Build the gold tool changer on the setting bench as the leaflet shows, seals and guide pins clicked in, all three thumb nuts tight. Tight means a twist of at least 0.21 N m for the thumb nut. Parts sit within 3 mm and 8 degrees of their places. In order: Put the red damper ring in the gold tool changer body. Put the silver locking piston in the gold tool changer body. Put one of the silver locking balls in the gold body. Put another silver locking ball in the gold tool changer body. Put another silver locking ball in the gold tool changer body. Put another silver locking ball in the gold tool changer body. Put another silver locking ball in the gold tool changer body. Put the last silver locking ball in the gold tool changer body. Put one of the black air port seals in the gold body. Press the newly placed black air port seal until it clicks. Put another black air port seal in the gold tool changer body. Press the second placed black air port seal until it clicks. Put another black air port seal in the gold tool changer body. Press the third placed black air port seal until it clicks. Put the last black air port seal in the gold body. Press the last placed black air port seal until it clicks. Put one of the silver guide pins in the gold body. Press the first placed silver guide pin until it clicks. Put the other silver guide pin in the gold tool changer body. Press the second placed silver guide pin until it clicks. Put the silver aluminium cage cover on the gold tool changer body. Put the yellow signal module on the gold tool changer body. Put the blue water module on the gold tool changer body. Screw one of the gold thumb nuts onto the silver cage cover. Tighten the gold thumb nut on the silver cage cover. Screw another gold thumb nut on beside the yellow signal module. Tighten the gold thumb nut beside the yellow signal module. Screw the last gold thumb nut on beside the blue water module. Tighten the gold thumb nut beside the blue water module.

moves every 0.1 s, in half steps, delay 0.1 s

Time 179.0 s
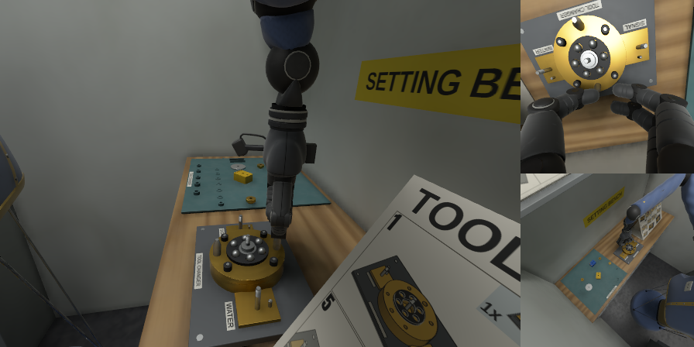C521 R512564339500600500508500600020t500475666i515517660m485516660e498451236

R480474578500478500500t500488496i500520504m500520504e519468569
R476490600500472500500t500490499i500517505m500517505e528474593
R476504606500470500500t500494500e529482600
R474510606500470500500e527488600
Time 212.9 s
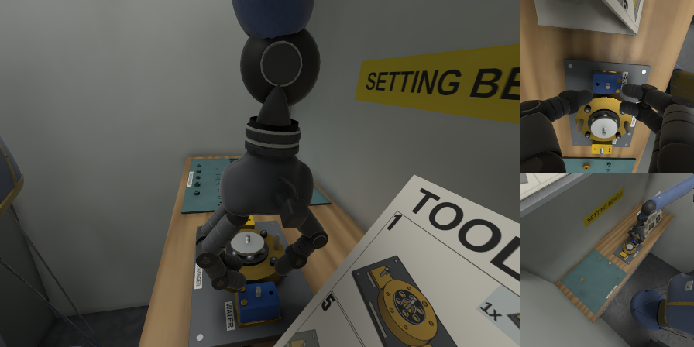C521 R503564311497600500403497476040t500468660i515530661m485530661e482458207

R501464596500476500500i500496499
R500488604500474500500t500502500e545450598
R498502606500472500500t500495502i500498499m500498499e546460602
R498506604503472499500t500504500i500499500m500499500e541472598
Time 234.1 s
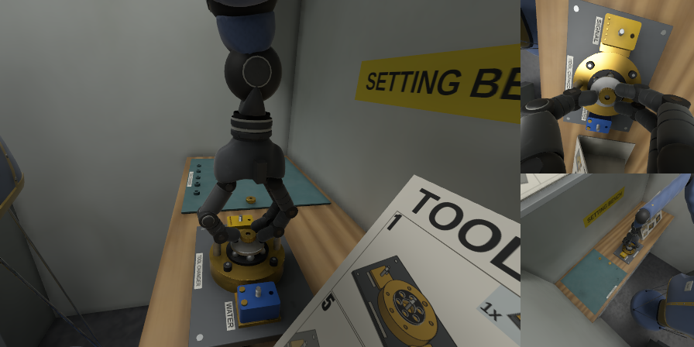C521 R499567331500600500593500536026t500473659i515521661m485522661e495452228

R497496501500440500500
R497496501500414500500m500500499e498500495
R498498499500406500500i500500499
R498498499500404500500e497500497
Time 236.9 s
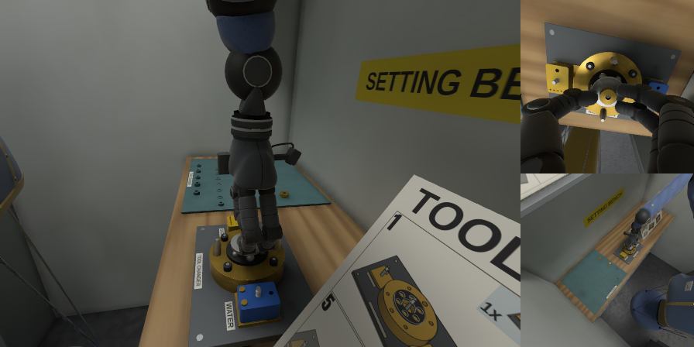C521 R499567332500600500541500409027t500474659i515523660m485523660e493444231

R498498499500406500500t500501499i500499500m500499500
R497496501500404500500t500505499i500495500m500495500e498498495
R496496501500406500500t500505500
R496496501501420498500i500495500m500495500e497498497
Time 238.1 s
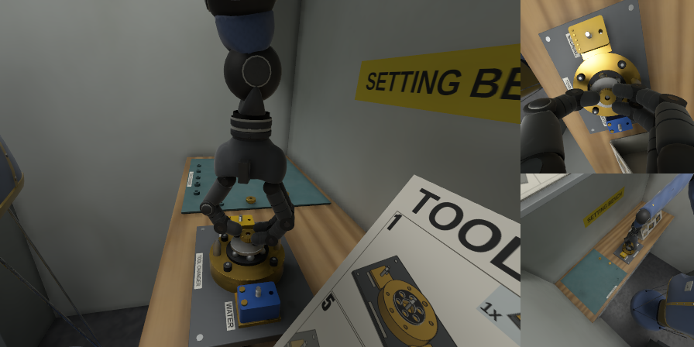C521 R499567332501600500597499477017t500478658i515517660m485518660e492443231

R497498501500598500500m500496498e502510494
R497498501500596500500t500504498i500497498m500495498
R497498501500596500500e501508492
R497498501500596500500t500505498i500496498
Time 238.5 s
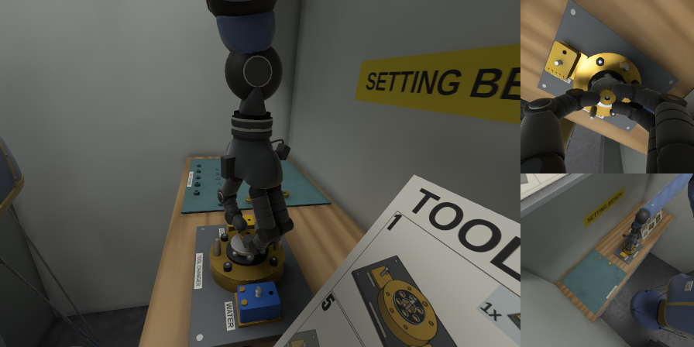C521 R499567332500600500558499418017t500478658i515517660m485518660e493444231

R496498501500596500500m500494498e500510494
R497498501500594500500t500504499
R497498501501594498500e501512492
R497498503501594498500
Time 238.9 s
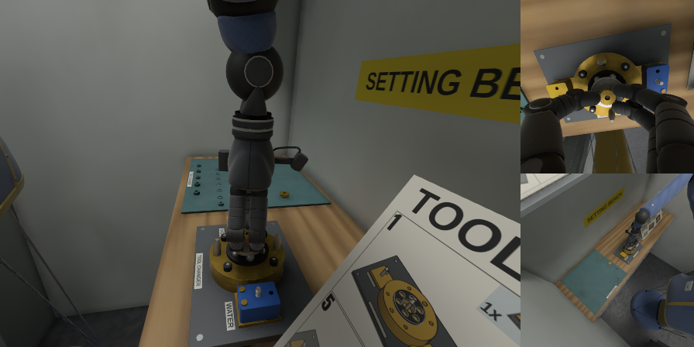C521 R499567331500600500488500401017t500478658i515517660m485518660e493445230

R497498503500596500500e502510494
R497498503500596500500
R497498503500596500500e500508494
R497498503500596500500
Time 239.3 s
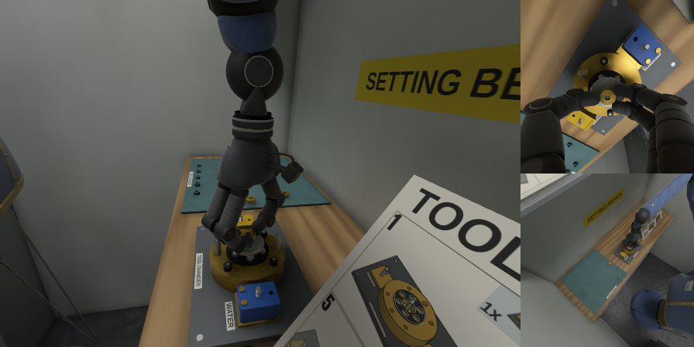C521 R499567331500600499425500433017t500478658i515517660m485518661e494447230

R497498503501594498500e500510494
R499498504501594498500
R499498504500594500500e501508492
R499498504500596500500
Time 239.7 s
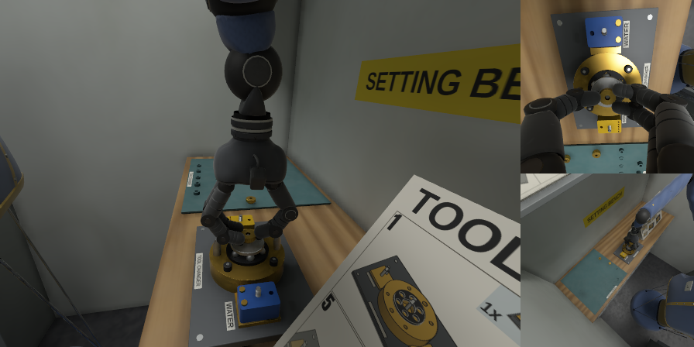C521 R499567331500600500400500499017t500478658i515517660m485518661e494448229

R499498504500596500500e501508496
R499498502500596500500
R499498502500598500500e499508496
R499498502500596500500
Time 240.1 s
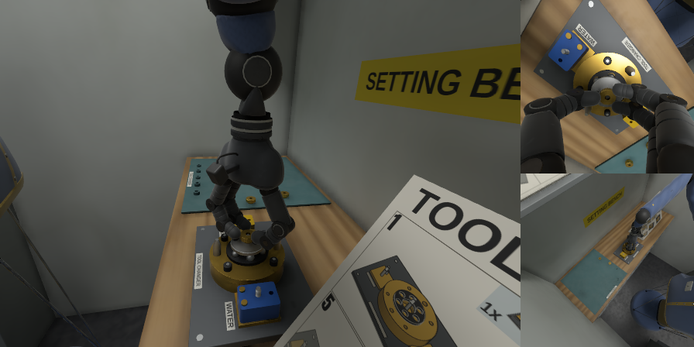C521 R499567331500600500425500566017t500478658i515517660m485518661e494449229

R499498502500594500500e500508494
R499498502500596500500
R499498502500596500500e500508494
R499498502500596500500
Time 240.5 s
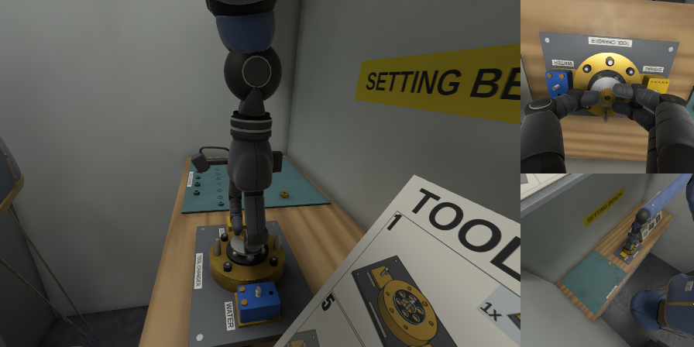C521 R498567331500600500488500599017t500478658i515517660m485518661e494450229

R499498502500596500500e500510494
R499498502500596500500
R500498500500596500500t500502499i500498499m500497498e500508494
R498498499500596500500t500501500i500499500m500499500
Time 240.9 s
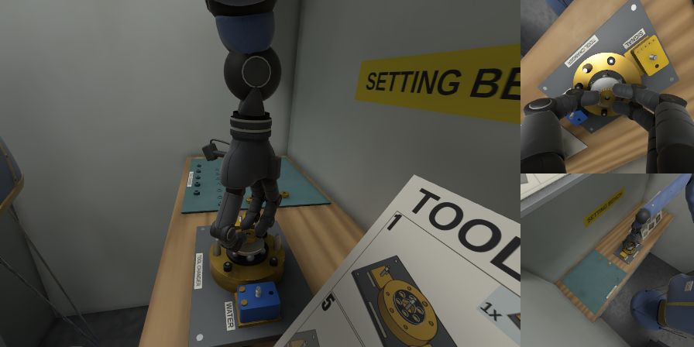C521 R498567332500600500557500582017t500478658i515516660m485518661e494451229

R498498499500586500500t500499500i500502500m500502500e498508493
R498498499500552500500t500497500i500503500m500503500
R498498499500516500500t500496500i500505500m500505500
Rt500496500
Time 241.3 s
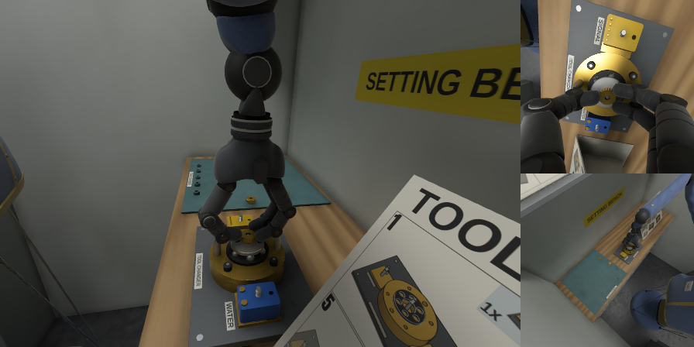C521 R499568332500600500593500537019t500477658i515518660m485519661e495451229

R497496501t500499500i500504500m500503500
R497496501501490498500i500503500
R497496501501456498500t500501500
R496496501500422500500t500501500e499504497
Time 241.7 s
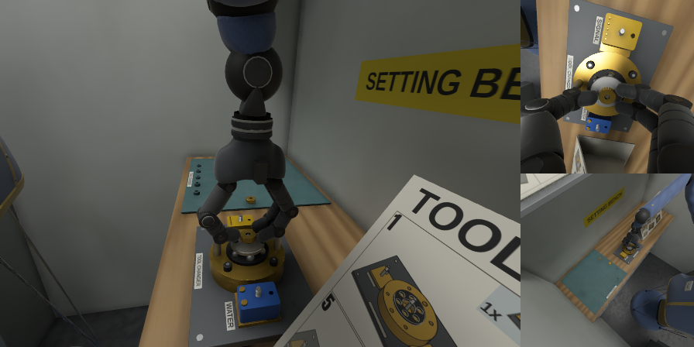C521 R499568331500600500592500538027t500474658i515523660m485523661e494451228

R497498501500406500500m500500499
R497498501500404500500e498500499
R498498499498404499500
R497496501500406500500e497496497
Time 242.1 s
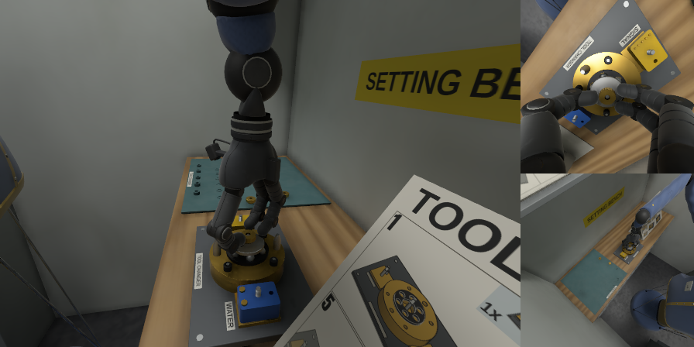C521 R499568331500600500550500587026t500475658i515524660m485523660e494451228

R497498501500404500500
R498496499500406500500e497500497
R497496501500404500500
R499496502501404498500e497500497
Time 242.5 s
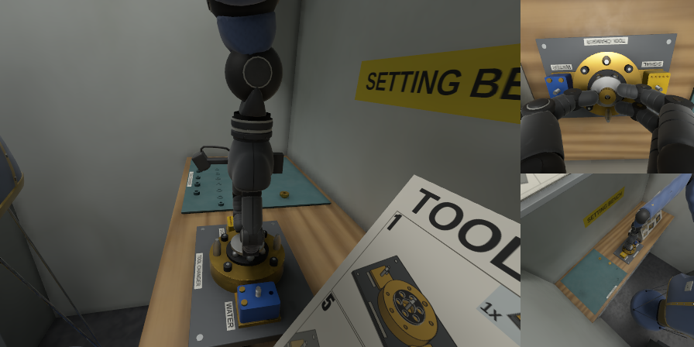C521 R499568331500600500480500598026t500475658i515524660m485523660e494450228

R499498502501404498500
R497496501498404499500e500498500
R497498501498406499500
R497498501500404500500e498498499
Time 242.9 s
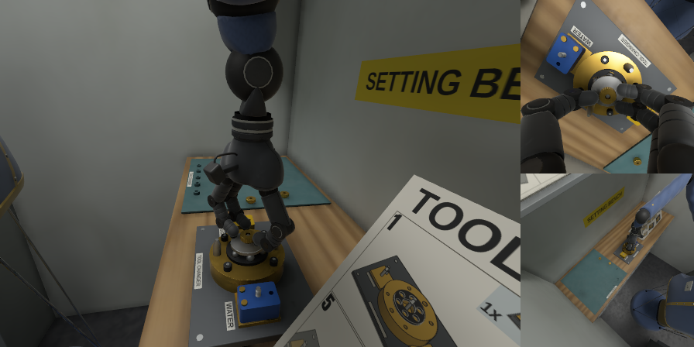C521 R499568331500600500420500560026t500475658i515524660m485523660e494449229

R497498501500404500500
R497496501501406498500e496498499
R497498501500404500500
R497496503500404500500e498498499
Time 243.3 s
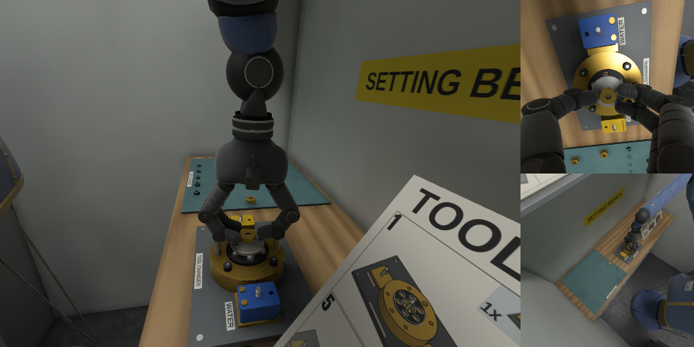C521 R499568331500600500400500491026t500475658i515524660m485523660e494447229

R497496503500404500500
R496496501501406498500e497502497
R496498501501406498500
R497496501500404500500e498498499
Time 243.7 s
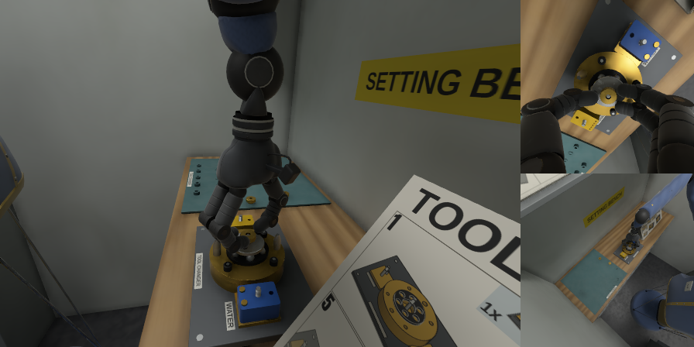C521 R499568332500600500432500427026t500475658i515524660m485523660e493446230

R497498501498404499500
R497496501501404498500e496498499
R496498501500406500500
R496496499500406500500e498500495
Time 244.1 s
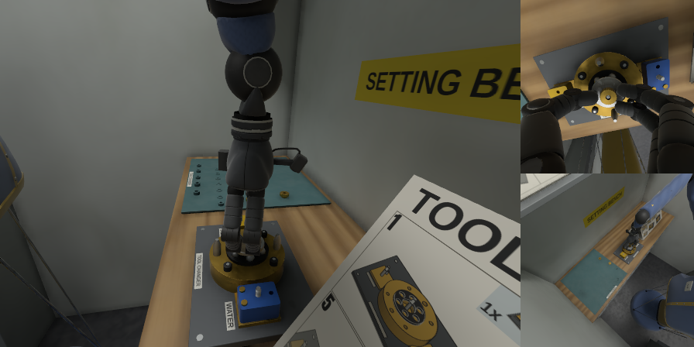C521 R499568332500600500498500400026t500475658i515524660m485523660e493445230

R498498499500406500500
R497498501500406500500e498500495
R496498501500404500500
R496496501500404500500t500505500i500495500m500495500e497498497
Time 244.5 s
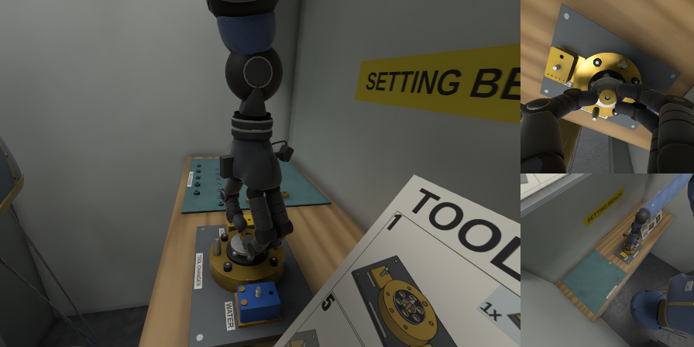C521 R499568332500600500564500423026t500475658i515524660m485523660e493444231

R497496501501406498500
R497496501501408498500i500495500e497498497
R498498499500440500500t500498500i500495500m500495500
Ri500495500m500500501
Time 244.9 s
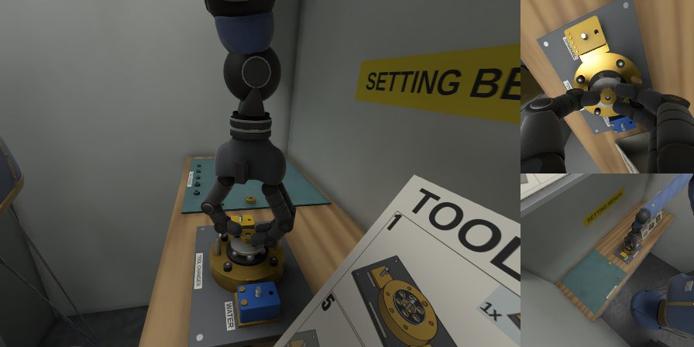C521 R498567332500600500599500486018t500478659i515519660m485519660e492443231

R498498499i500495500
Rt500501500i500500499m500499500
R496498501498504499500t500504499i500499499m500497499
R496498501498536499500t500506498i500497498m500496498
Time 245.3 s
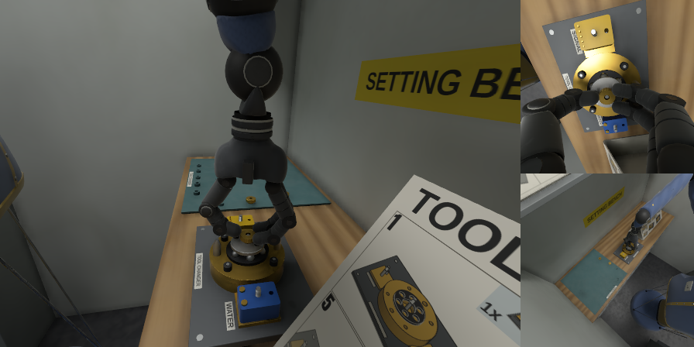C521 R499567332500600500600500494019t500476659i515516661m485519661e492442231

R497498501500574500500i500496498m500496498e500510494
R497498501500592500500t500505498i500495498m500495498
R497498501500596500500e503514492
R497498501501596498500e501510492
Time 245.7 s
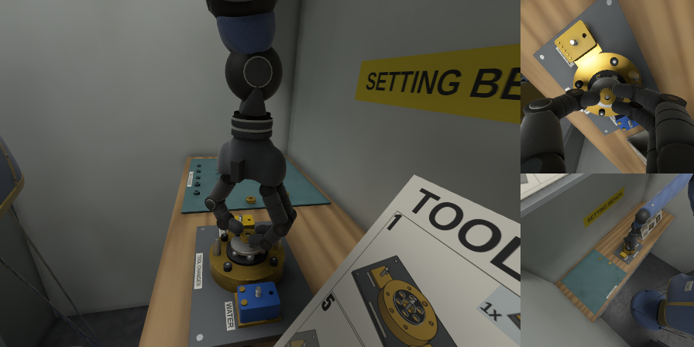C521 R499567332500600500587500451017t500478658i515517660m485518661e493443231

R496498501501596498500
R496498501500596500500e501510492
R497498501502596501500
R497498501500596500500e501510492
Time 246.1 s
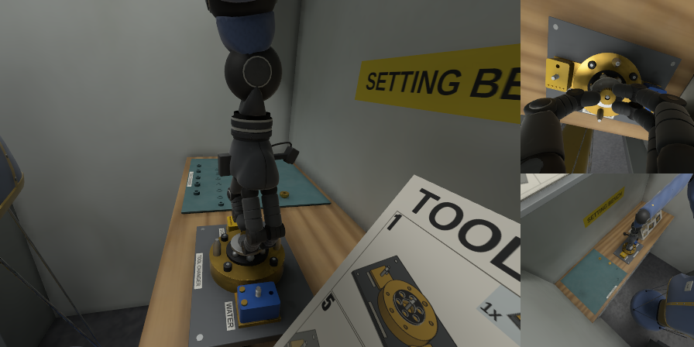C521 R499567332500600500532500405017t500478658i515517661m485518661e493444231

R497498501500596500500
R497498503500596500500e501510496
R497498503500596500500i500494497m500494497
R497498503500598500500e502510494
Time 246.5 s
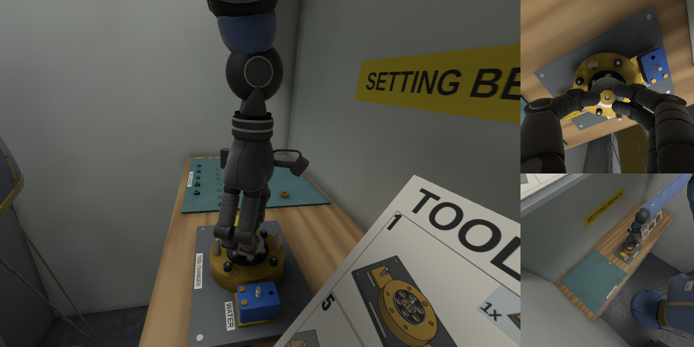C521 R499567331500600500461500408017t500478658i515517661m485518661e493446230

R497498503500596500500
R497498503501596498500e500508494
R497498503501596498500
R499498504500594500500e501510492
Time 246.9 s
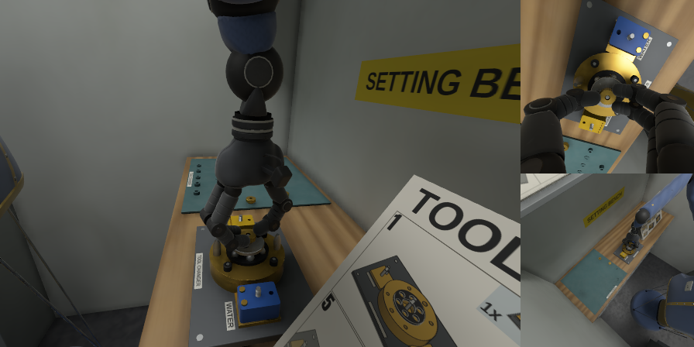C521 R499568331500600500409500458017t500478658i515517661m485518661e493447229

R499498504500596500500
R499498504500596500500e500506494
R499498504500596500500
R499498502500596500500
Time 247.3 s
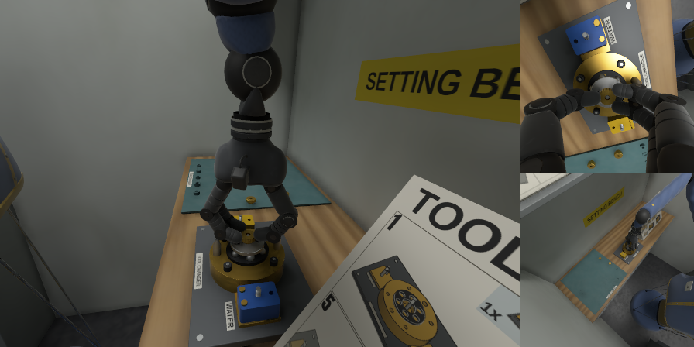C521 R499568331500600500404500528017t500478658i515517661m485518661e494448229

R499498502500596500500e500510489
R499498502500596500500
R499498502501596498500e500508494
R499498502501596498500
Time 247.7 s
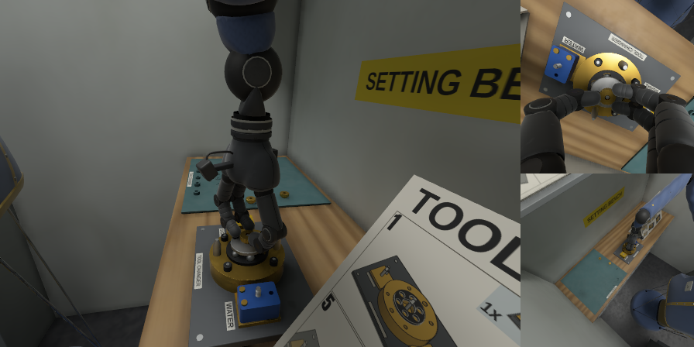C521 R498568331500600500448500585017t500478658i515516661m485518661e494449229

R499498502500594500500e500508494
R499498502502596501500
R499496502500596500500e500510489
R500496500500596500500
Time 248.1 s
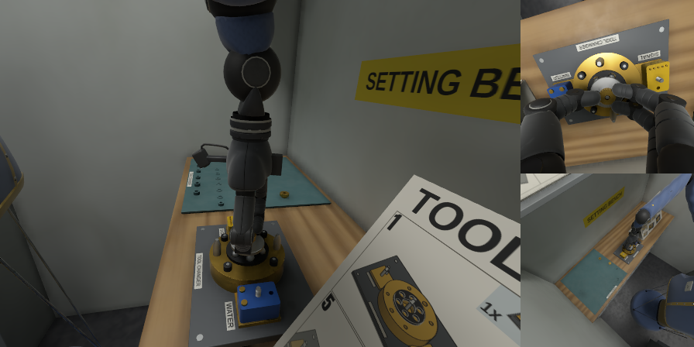C521 R498568331500600500517500598016t500478658i515516660m485518661e494450229

R500498500500594500500t500504499i500496498m500495498e498506493
R498498499500594500500t500501499i500499499m500499499
R498498499500594500500t500499500i500501500m500501500e499508491
R498498499500566500500t500498500i500502500m500502500
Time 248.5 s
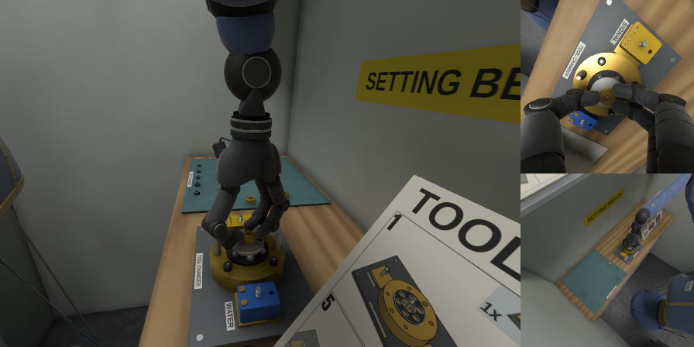C521 R498568332500600500578500562017t500478658i515516661m485518661e495451229

R498496499501528498500t500496500i500504500m500504500
R498496499501506498500t500496500i500505500m500505500
hold
R497498501500498500500t500500501i500504500
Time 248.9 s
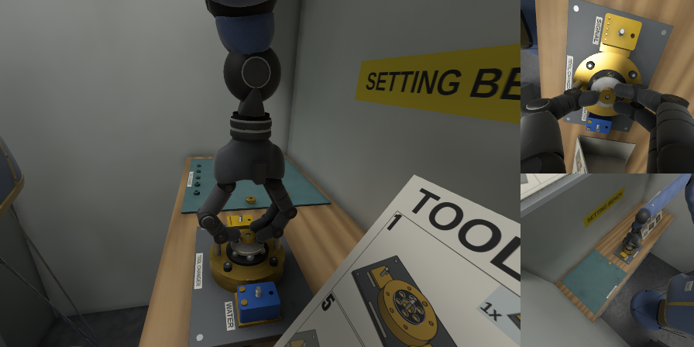C521 R499568331501600500593499535024t500475658i515520660m485521661e494451228

R497498503500472500500t500501500
R497496501500434500500e498502495
R498496499500410500500
R497496501500406500500m500500499e497500497
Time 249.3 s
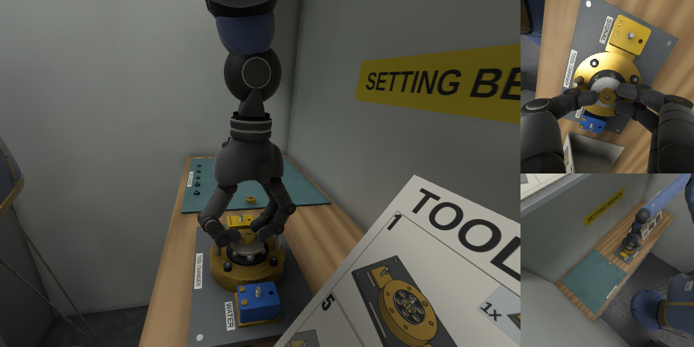C521 R499568331500600500582500557027t500474658i515523661m485524661e494451228

R497498501498408499500
R497498501498408499500e499498496
R498498499500406500500
R498496499500404500500e497500497
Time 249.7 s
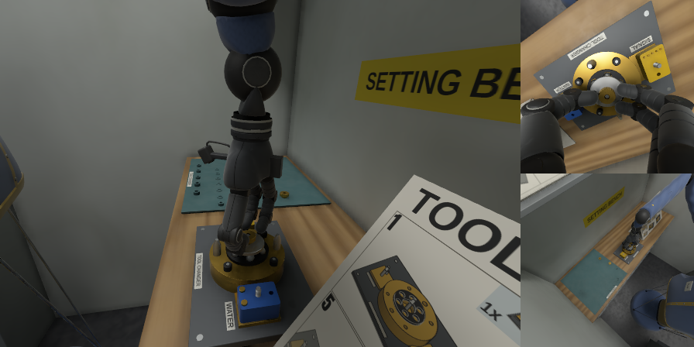C521 R499568331500600500525500597026t500475658i515524661m485523660e494450229

R497498501500406500500
R497498503500408500500e499498497
R497496501500406500500
R499496502501406498500e496498499
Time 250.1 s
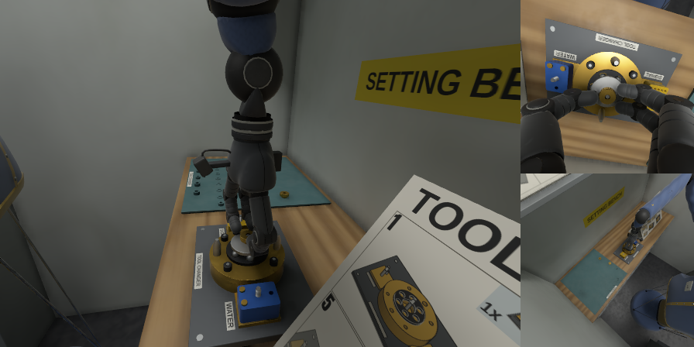C521 R499568331500600500456500590026t500475658i515524661m485523660e494449229

R497498501501406498500
R497496501498406499500
R497496501498408499500e500498500
R497498501500406500500
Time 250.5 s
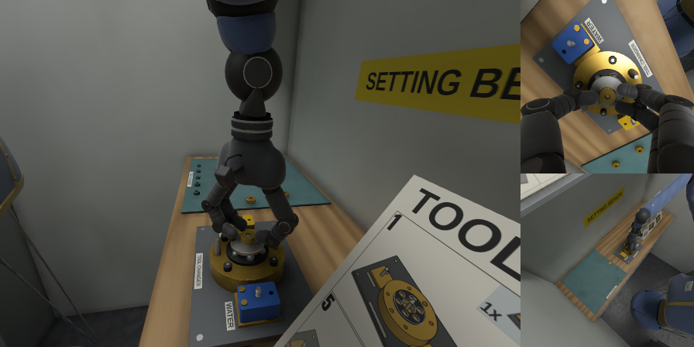C521 R499568331500600500408500538026t500475658i515524661m485523660e494449229

R497498501500404500500e497498497
R497498501500408500500
R497496503501406498500e498498499
R497496501501406498500
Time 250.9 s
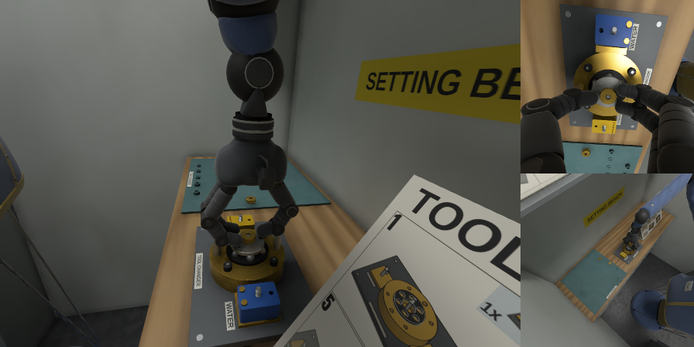C521 R499568332500600500405500468026t500475658i515524661m485523660e494447230

R497496501500406500500e498498499
R496498501498406499500
R497496501501408498500e496498499
R497498501500408500500
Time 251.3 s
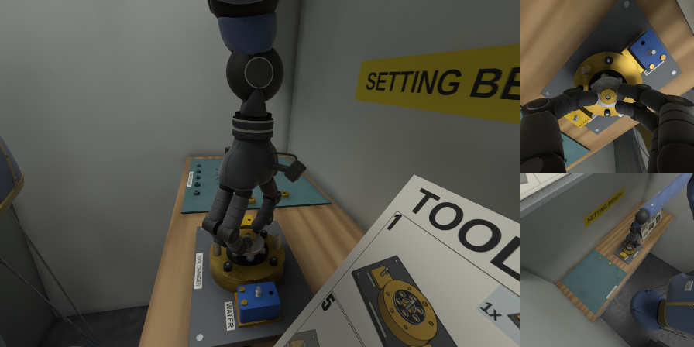C521 R499568332500600500450500414026t500475658i515524661m485523660e493446230

R496496501500408500500
R496498501500406500500e497500497
R497498501500406500500
R497496501500406500500e498498499
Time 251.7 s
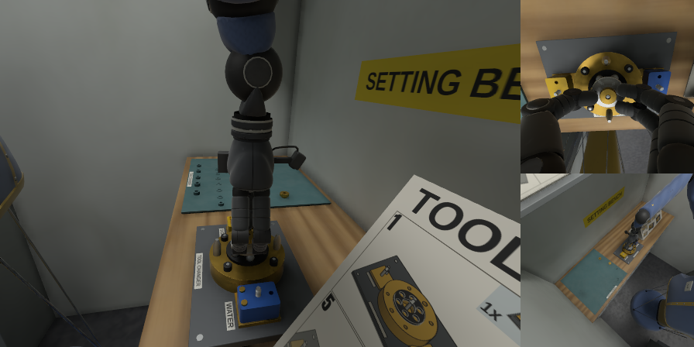C521 R499568332500600500518500402026t500475658i515524661m485523660e493445230

R496496501500406500500t500505500i500494499m500495500
R496498501501406498500e498500495
R498498499501412498500
R498496499500442500500t500498500i500495500m500495500
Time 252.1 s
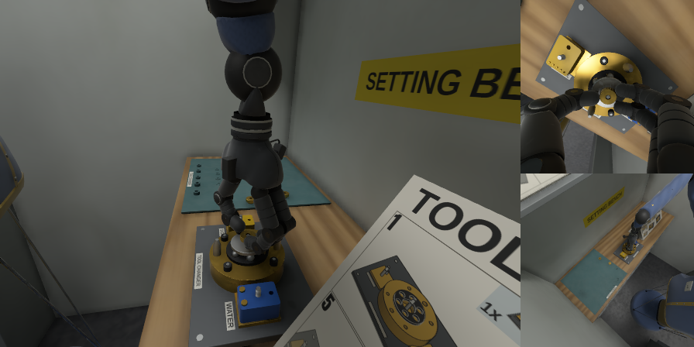C521 R498568332500600500578500438020t500478658i515520660m485520660e493444231

Ri500495500m500495500
Rt500498500i500500501m500495500
R497498503500500500500t500502499i500500499m500500499
R495498502t500504499i500499499m500499499
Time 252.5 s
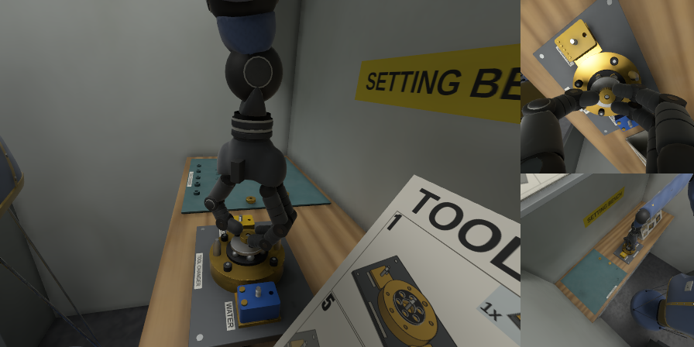C521 R499568331500600500592500460018t500476658i515516660m485516660e493444230

R495498502500506500500t500506498i500496498m500497498
R497498501500536500500t500510496i500492496m500492496e499502497
R497498501500572500500t500511495i500490495m500490495
R497498501501588498500t500513493i500488494m500488494
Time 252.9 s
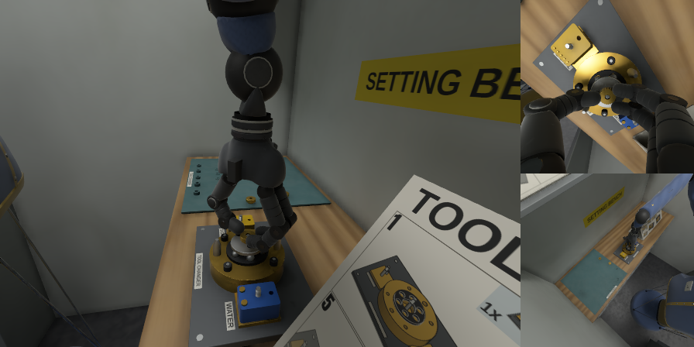C521 R499568332500600500583500444016t500479658i515517660m485518660e493443231

R497498501500592500500t500514492i500487493m500487493e500510494
R497498501500594500500
R497498501500596500500e501508498
R497498501500596500500m500486492
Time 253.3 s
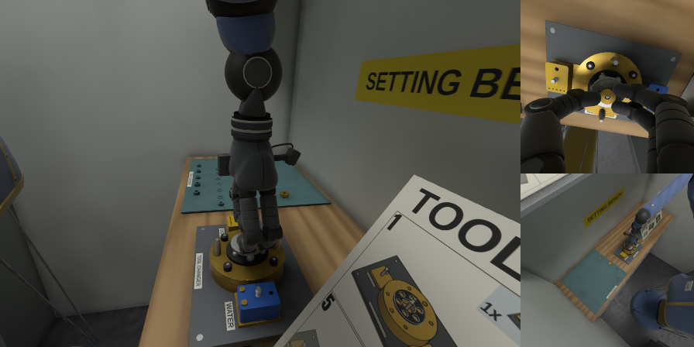C521 R499568332500600500526500403016t500479658i515517660m485518660e493445230

R497498501500596500500
R497498501500596500500e500510494
R497498501500598500500
R497498501500598500500e500508494
